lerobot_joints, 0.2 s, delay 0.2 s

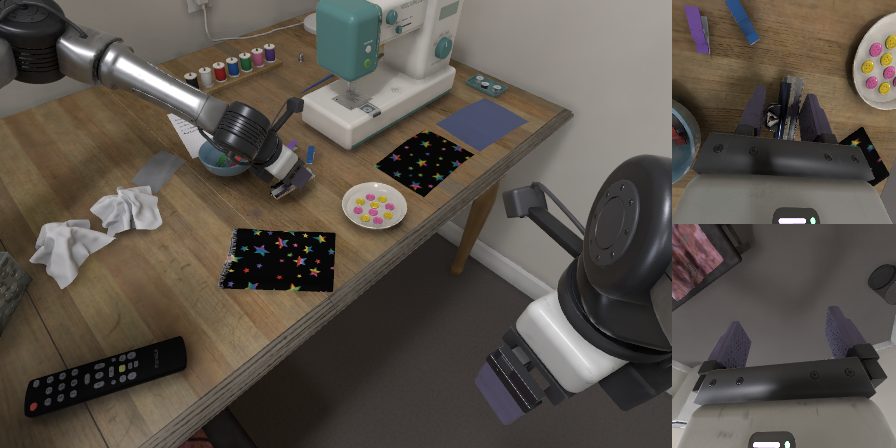R joints -34 133 30 102 122 -69 138, 507 -353 269, 6 3 -100, 95 -30 4, 94. L joints 93 32 -115 91 -124 52 76, 657 176 49, 56 0 -83, 0 -100 0, 43. Torso joints 290. Base. Camera 284 -330 590, 47 48 -74, 73 -69 2
{"right_j1.pos": -34.3, "right_j2.pos": 133.0, "right_j3.pos": 30.1, "right_j4.pos": 102.2, "right_j5.pos": 122.2, "right_j6.pos": -69.0, "right_j7.pos": 138.3, "right_grip.pos": 100, "left_j1.pos": 93.0, "left_j2.pos": 32.3, "left_j3.pos": -115.4, "left_j4.pos": 90.6, "left_j5.pos": -124.0, "left_j6.pos": 52.1, "left_j7.pos": 76.3, "left_grip.pos": 46, "t1.pos": 290.0, "forward.pos": 0.0, "left.pos": 0.0, "turn_left.pos": 0.0}

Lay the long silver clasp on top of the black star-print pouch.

{"right_j1.pos": -34.2, "right_j2.pos": 133.1, "right_j3.pos": 30.2, "right_j4.pos": 102.1, "right_j5.pos": 122.4, "right_j6.pos": -69.2, "right_j7.pos": 138.2, "right_grip.pos": 100, "left_j1.pos": 97.3, "left_j2.pos": 31.1, "left_j3.pos": -114.4, "left_j4.pos": 101.9, "left_j5.pos": -124.7, "left_j6.pos": 60.6, "left_j7.pos": 85.0, "left_grip.pos": 39, "t1.pos": 287.8, "forward.pos": 0.0, "left.pos": 0.2, "turn_left.pos": 0.0}
